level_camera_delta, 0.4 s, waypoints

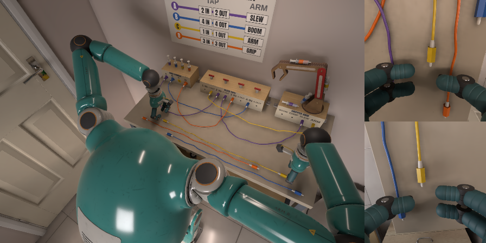R 316 780 317, 0 100 0, 56 -1 83, 23, tips 0 -20 129, 12 19 130, -12 20 130. L -196 783 651, 0 100 0, -54 0 -84, 23, tips 0 21 129, 12 -19 131, -12 -19 131. Base. Camera 826, -10 79 60, 99 12 0

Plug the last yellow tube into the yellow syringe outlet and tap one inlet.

R497500497500505500501t500500500i500500500m500500500 L495500499500495500501t500500500i500500500m500500500
